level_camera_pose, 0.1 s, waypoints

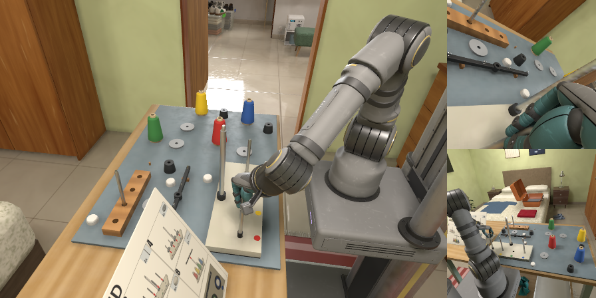R 56 509 479, 1 100 5, -51 -4 86, 1, tips 12 32 105, 18 44 106, 4 47 105. Base. Camera 662, 2 59 81, 100 -3 0
R514627370501600505449496586001t500500500i500500500m500500500 B500500500

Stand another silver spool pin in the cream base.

R514629370501600505449496586000t501509497i500496499m500493497 B500501500
